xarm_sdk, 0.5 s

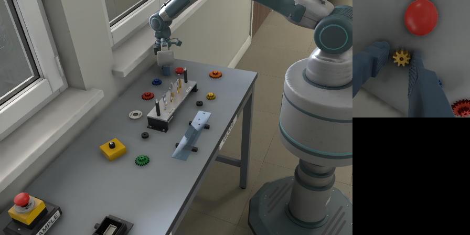R 713 137 17, -3 3 -100, -76 65 5, 36. Base. Camera -342 1108 858, 57 -55 -61, -73 -68 -8
arm.set_servo_cartesian([713.1, 136.5, 16.5, 177.3, 0.1, -130.7])
arm.set_gripper_position(340)
base.move(0.0, 0.0, 0.0)

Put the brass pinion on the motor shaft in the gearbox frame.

arm.set_servo_cartesian([713.9, 134.9, 10.6, 177.3, 0.1, -130.7])
arm.set_gripper_position(312)
